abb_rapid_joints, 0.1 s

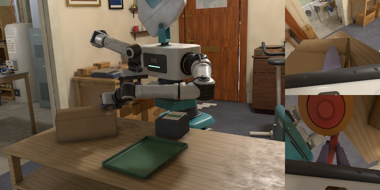R joints 117 8 -97 113 -60 86 36, 267 -14 101, -9 -17 -98, 90 -43 0, 22. L joints 76 51 -78 94 -41 52 -77, 494 46 120, 1 -91 -41, -99 6 -15, 0. Torso joints 309. Base. Camera 1144 1340 517, -55 -80 -24, -82 57 -6
T_ROB_R: MoveAbsJ [116.5,7.7,-96.7,112.8,-59.6,86.4,35.6], vmax, fine, tool0;
T_ROB_R: g_MoveTo 21.8;
T_ROB_L: MoveAbsJ [75.6,50.5,-78.5,93.6,-41.3,52.3,-77.4], vmax, fine, tool0;
T_ROB_L: g_MoveTo 0.0;
Set_torso [309.3];
Set_base [0.0,0.0,0.0];

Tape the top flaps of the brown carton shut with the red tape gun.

T_ROB_R: MoveAbsJ [122.0,17.0,-93.5,119.8,-52.0,88.6,45.4], vmax, fine, tool0;
T_ROB_R: g_MoveTo 0.0;
T_ROB_L: MoveAbsJ [75.8,50.4,-79.3,93.0,-42.5,52.4,-77.0], vmax, fine, tool0;
Set_base [0.1,0.0,0.0];
